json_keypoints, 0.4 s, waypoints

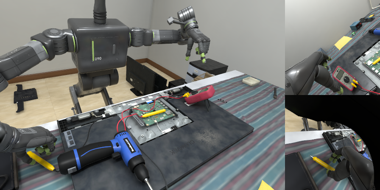R 496 -378 39, 0 0 -100, -49 87 0, 30, tips 15 24 124, 24 69 126, 6 69 126, -10 40 66, -21 39 59. L 467 290 251, 25 -4 -97, -95 16 -26, 69, tips 15 12 123, 15 -101 125, 6 -43 74, -10 -40 66, -21 -39 60. Camera 915 -319 477, -69 50 -53, 55 83 8
{"right": {"points": [496.3, -378.0, 158.6, 508.3, -399.6, 38.6, 483.8, -356.5, 38.7], "thumb": [15.4, 24.4, 124.4], "index": [23.5, 68.9, 125.7], "middle": [6.0, 69.1, 125.7], "ring": [-9.8, 40.2, 65.6], "little": [-21.1, 38.6, 59.1]}, "left": {"points": [436.5, 294.9, 367.2, 424.5, 297.1, 239.8, 509.4, 282.5, 262.7], "thumb": [14.8, 12.0, 123.1], "index": [15.1, -100.8, 125.2], "middle": [6.2, -43.4, 74.1], "ring": [-9.9, -40.2, 66.0], "little": [-21.4, -39.1, 59.7]}}

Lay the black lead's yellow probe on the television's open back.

{"right": {"points": [496.1, -377.9, 136.7, 507.9, -399.3, 16.7, 483.7, -356.7, 16.7], "thumb": [15.3, 25.0, 124.4], "index": [23.6, 68.8, 125.7], "middle": [6.0, 68.9, 125.7], "ring": [-9.9, 40.3, 65.8], "little": [-20.7, 38.9, 58.4]}, "left": {"points": [436.6, 294.8, 367.3, 424.3, 297.0, 239.8, 509.8, 282.3, 262.9], "thumb": [14.9, 12.5, 122.5], "index": [15.1, -105.2, 123.2], "middle": [6.2, -43.0, 74.2], "ring": [-10.0, -40.3, 65.3], "little": [-21.2, -39.1, 59.8]}}
